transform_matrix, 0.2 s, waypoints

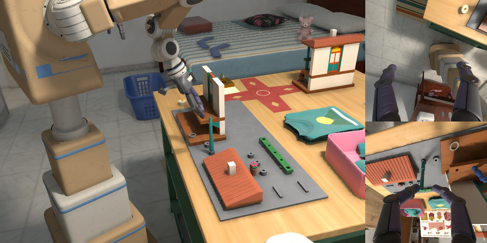R 360 -303 952, 34 -25 -90, 60 80 0, 26, tips 0 -21 146, 0 21 147. L 357 309 1109, 0 0 -100, 0 -100 0, 126, tips 0 75 146, 0 -74 147. Base. Camera -229 -1121 1457, 47 75 -47, 82 -56 -7
right matrix: -0.725 0.597 0.344 0.360 0.540 0.803 -0.255 -0.303 -0.428 0.001 -0.904 0.952; gripper: 0.026; thumb: 0.000 -0.021 0.146; index: 0.000 0.021 0.147
left matrix: 1.000 0.001 -0.002 0.357 0.001 -1.000 -0.002 0.309 -0.002 0.002 -1.000 1.109; gripper: 0.126; thumb: 0.000 0.075 0.146; index: 0.000 -0.074 0.147
base: 0.000 0.000 0.000

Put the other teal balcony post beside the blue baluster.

right matrix: -0.724 0.597 0.346 0.358 0.539 0.802 -0.257 -0.318 -0.431 0.001 -0.903 0.930; thumb: 0.000 -0.023 0.146
left matrix: 1.000 0.001 -0.001 0.358 0.001 -1.000 -0.001 0.309 -0.001 0.001 -1.000 1.109
